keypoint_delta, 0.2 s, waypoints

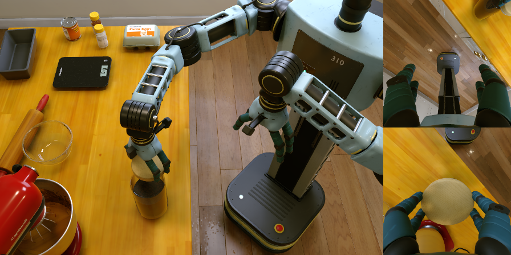R -120 882 493, 1 100 1, 72 0 -70, 85, tips 19 -50 131, 19 51 132, -19 52 132, -19 -50 132. L 171 731 479, 0 100 0, -72 0 69, 112, tips 19 66 131, 19 -66 131, -19 -66 131, -19 66 131. Camera 2003, 0 82 57, 100 0 0

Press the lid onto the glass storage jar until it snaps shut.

R497506467507499488486500509t499538495i503442486m503442486r503556486 L501500500499500500499500500
